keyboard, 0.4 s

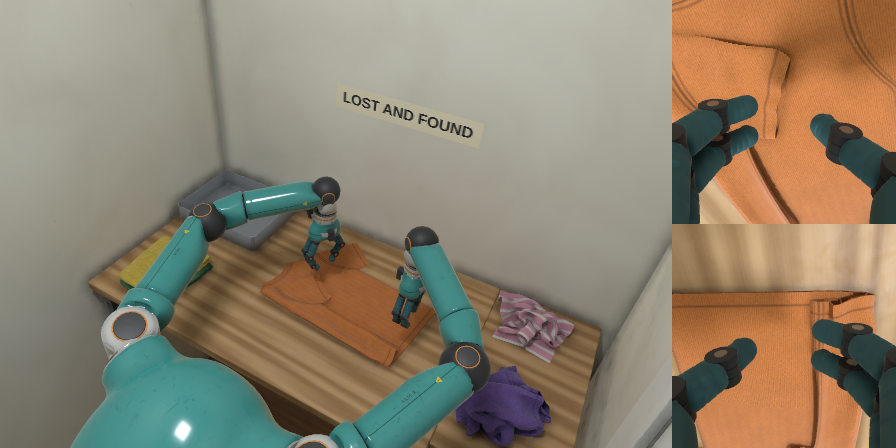R 218 982 869, 0 100 -1, -58 -1 -82, 37, tips 0 -28 146, 12 27 146, -12 26 147. L 2 986 1063, -1 100 0, 87 0 49, 35, tips 0 27 146, 12 -25 147, -12 -25 147. Base. Camera 1885, 2 63 78, 100 -4 0

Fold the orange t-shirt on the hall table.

R> d8 r1 w10 x1 L> x1
